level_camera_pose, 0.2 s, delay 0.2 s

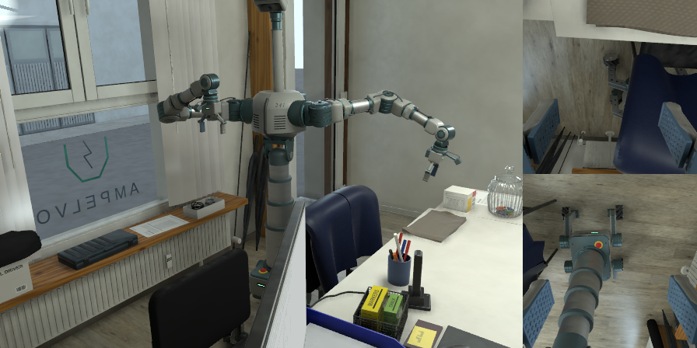R -224 365 1956, 0 100 0, -87 0 49, 96. L 748 618 2009, -20 97 16, -61 1 -79, 86. Base. Camera 1539, -1 27 96, 100 4 0
R444591739500600500413500549096 L687654752480597516439501421086 B500500500

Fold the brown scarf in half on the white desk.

done
